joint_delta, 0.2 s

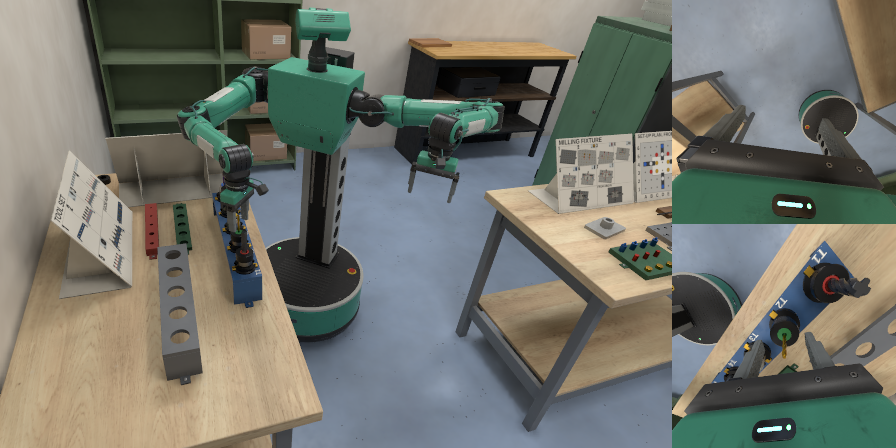R joints 85 4 -79 60 -99 97 145, 696 40 193, 0 0 -100, 100 1 0, 60. L joints 8 99 4 108 102 -98 19, 437 549 306, 0 0 -100, 0 -100 0, 110. Torso joints 632. Base. Camera 1658 649 960, -79 -25 -56, -36 93 9

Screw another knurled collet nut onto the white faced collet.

R523496510493513521499500 L499500501500500501500500 B500500500
